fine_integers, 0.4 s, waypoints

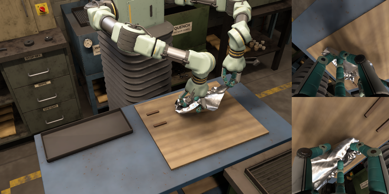R 576 -56 95, -16 3 -99, -99 3 16, 55, tips 0 -36 146, 31 17 146, -31 18 146. L 589 150 123, 0 0 -100, 98 -19 0, 0, tips 0 7 148, 4 -5 148, -5 -4 149. Camera 1253 -711 921, -65 40 -64, 55 83 -4
57630,-5554,9523,21119,-21887,-2002,5524,0,-3559,14612,3108,1742,14643,-3078,1796,14623,58882,15004,12266,24147,19997,1,0,0,750,14764,379,-499,14799,-490,-443,14865

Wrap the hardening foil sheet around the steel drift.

58968,-4764,9364,20036,-23061,-1665,4019,0,-2928,14632,2405,1401,14633,-2413,1447,14613,58878,14997,12274,24147,19994,3,4333,0,-2179,12758,-2874,1683,11594,2949,1704,11583
